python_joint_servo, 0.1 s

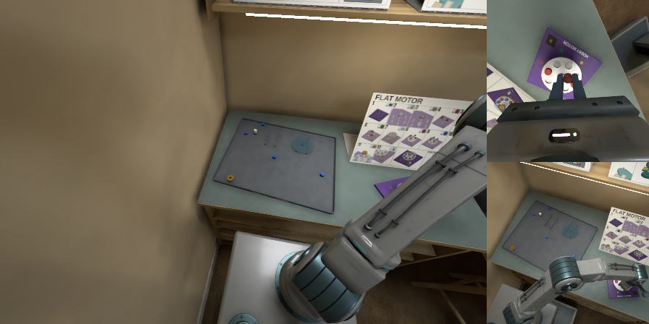R joints 40 37 -17 93 13 52 60, 400 -431 103, 0 0 -100, -85 52 0, 17. Torso joints 530. Base. Camera -4 163 683, 59 11 -80, 18 -98 0
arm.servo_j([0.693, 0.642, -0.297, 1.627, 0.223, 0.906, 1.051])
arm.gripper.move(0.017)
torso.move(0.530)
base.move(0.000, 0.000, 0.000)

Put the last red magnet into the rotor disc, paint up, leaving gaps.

arm.servo_j([0.712, 0.677, -0.291, 1.633, 0.234, 0.863, 1.028])
arm.gripper.move(0.012)
